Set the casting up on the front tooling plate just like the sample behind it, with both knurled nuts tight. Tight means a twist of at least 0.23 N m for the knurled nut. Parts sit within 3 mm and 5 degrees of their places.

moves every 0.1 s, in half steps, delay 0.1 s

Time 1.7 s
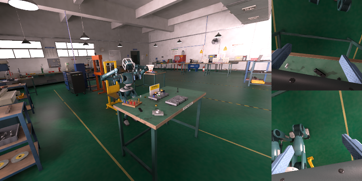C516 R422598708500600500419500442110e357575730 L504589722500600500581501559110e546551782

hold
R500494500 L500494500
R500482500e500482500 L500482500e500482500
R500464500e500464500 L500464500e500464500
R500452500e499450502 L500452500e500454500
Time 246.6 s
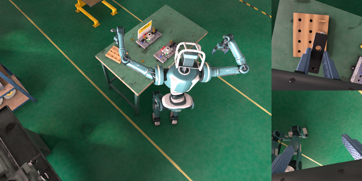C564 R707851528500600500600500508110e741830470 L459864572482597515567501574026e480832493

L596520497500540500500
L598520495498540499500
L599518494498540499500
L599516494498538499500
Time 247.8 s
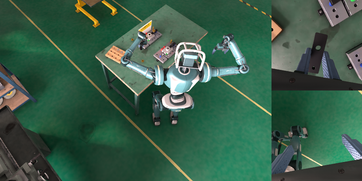C564 R707851528500600500600500507110e741830470 L520876568499597523600501500026e480836494

L600522495500540500500e522496539
L598520495498538499500
L599518494498538499500
L602518494500540500500
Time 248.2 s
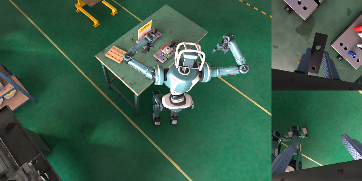C564 R707851528500600500600500508110e741830470 L541881567506597522596501471026e485836502

L602520494501540498500
L599520494501538498500
L597520492500538500500
L590520492500536500500
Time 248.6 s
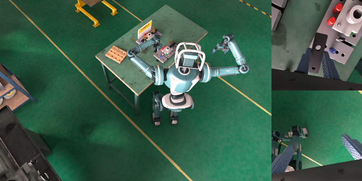C564 R707851528500600500600500507110e741830470 L563885566512597519584501445026e494838513

L568526494501528498500
L542532496501516498500e525506520
L518522497500506500500e512502510
L506506499500502500500
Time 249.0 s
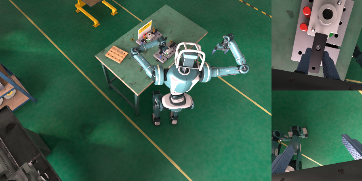C564 R707851528500600500600500508110e741830470 L577891564515597516571501429026e502840521

hold
hold
hold
L498500499
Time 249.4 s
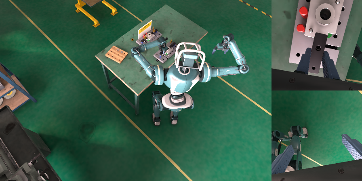C564 R707851528500600500600500508110e741830470 L578892564516597516570501429026e502840522

L497502497
hold
L501502498
L503506500
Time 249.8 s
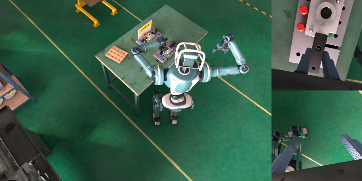C564 R707851528500600500600500508110e741830470 L578893564516597516570501429026e502840521

L501510498
L500510500
L500510500
L500510500
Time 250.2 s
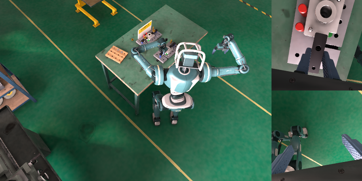C564 R707851528500600500600500508110e741830470 L578895564516597516570501429026e502841521

L500508500
L500508500
L500510500
L500510500
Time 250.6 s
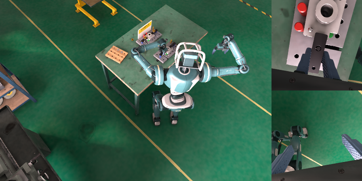C564 R707851528500600500600500508110e741830470 L578897564516597516570501429026e502842521

L500510500
L500510500
L500508500
L500504500
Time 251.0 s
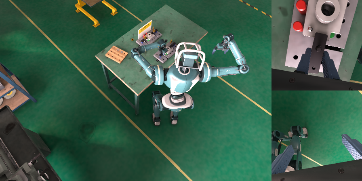C564 R707851528500600500600500508110e741830470 L578899564516597516570501429026e502843522

hold
hold
L500500500
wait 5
L498500499500500500514
L498500499500500500510
hold
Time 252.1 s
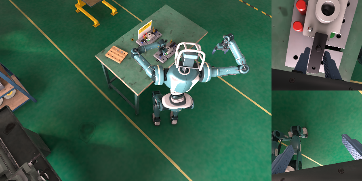C564 R707851528500600500600500508110e741830470 L578899564516597516570501429035e502843521

hold
L497488500
L493468499
L467460502499504502503
L428472508497512503500
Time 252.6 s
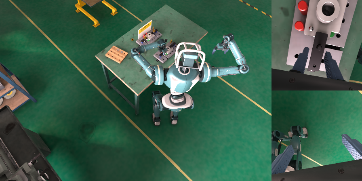C564 R707851528500600500600500508110e741830470 L577896564516597516570501429036e501842521

L396488512496516505500
L385500511495518506500
L386504509495518506500
L387504510496518505500
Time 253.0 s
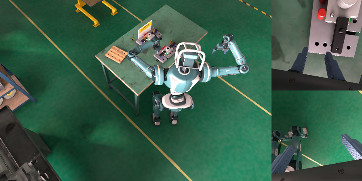C564 R707851528500600500600500508110e741830470 L558893566514598512563501422039e492841512

L383502512496518505500
L386502512495518506500e477494465
L386502515496518507500
L383502515498520506500
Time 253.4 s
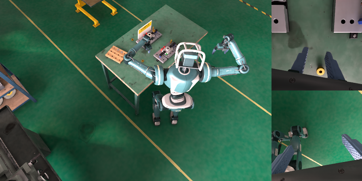C564 R707851528500600500600500508110e741830470 L534893568512599508552500414039e485842503

L385502513498520506500
L383502512496518507500
L388504513498518509500
L388506513499518507500
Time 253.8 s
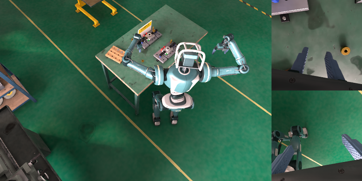C564 R707851528500600500600500508110e741830470 L510894571509600504539500408039e482842498

L388510513499518507500
L388518513496518507500
L389526514496518507500
L389532514499518507500
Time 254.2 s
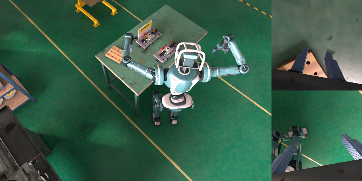C564 R707851528500600500600500508110e741830470 L486896574505600501527500404039e482843498

L403532513502516507500
L427528510501512506500
L455518507499508504500
L481508505
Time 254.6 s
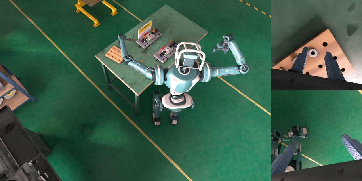C564 R707851528500600500600500508110e741830470 L466902576501600500516500401039e486845504

L496502502
hold
L500500500502500501500
hold
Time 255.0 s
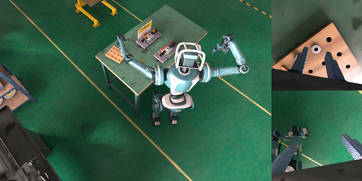C564 R707851528500600500600500508110e741830470 L463903577500600500515500401039e487846506

hold
hold
hold
L499516502
L497530503
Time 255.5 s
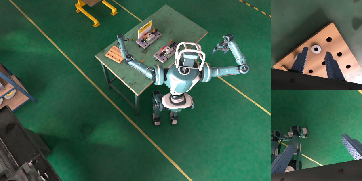C564 R707851528500600500600500508110e741830470 L463903577500600501515501401039e487846505

L497534503
L497526500
L498514499
hold
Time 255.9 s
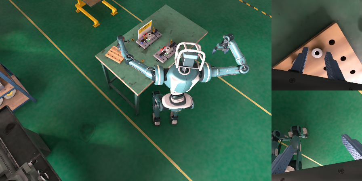C564 R707851528500600500600500508110e741830470 L463909577500600501515501401039e488848506

L500502500
L500502500500500500461
L500500500
hold
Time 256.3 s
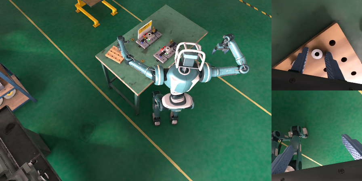C564 R707851528500600500600500508110e741830470 L462910577500600501515501401036e488849506

hold
hold
hold
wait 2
L512482502
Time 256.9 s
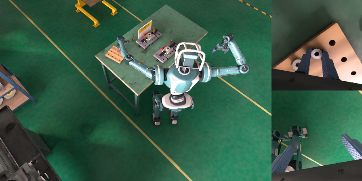C564 R707851528500600500600500508110e741830470 L463910577500600501515501401024e488849506

L527464502
L556450505500498500500e487472487
L582446508
L596448510
